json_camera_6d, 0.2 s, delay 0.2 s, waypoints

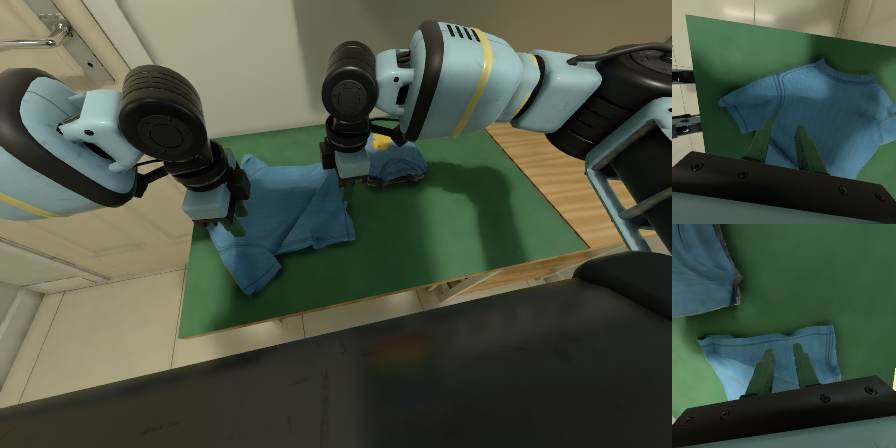R 19 -73 466, 0 52 86, 20 84 -51, 26. L -177 -5 411, 0 52 86, -11 -85 51, 32. Base. Camera 430, 0 -52 -85
{"right": {"position": [0.019, -0.073, 0.466], "rotation": [0.979, -0.174, 0.106, 0.204, 0.838, -0.507], "gripper": 0.026}, "left": {"position": [-0.177, -0.005, 0.411], "rotation": [-0.994, 0.089, -0.059, -0.107, -0.851, 0.515], "gripper": 0.032}, "base": [0.000, 0.000, 0.000]}

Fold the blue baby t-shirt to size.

{"right": {"position": [0.021, -0.029, 0.451], "rotation": [0.979, -0.174, 0.103, 0.203, 0.838, -0.507], "gripper": 0.026}, "left": {"position": [-0.161, 0.054, 0.385], "rotation": [-0.985, 0.147, -0.088, -0.172, -0.842, 0.511], "gripper": 0.032}, "base": [0.000, -0.001, 0.000]}
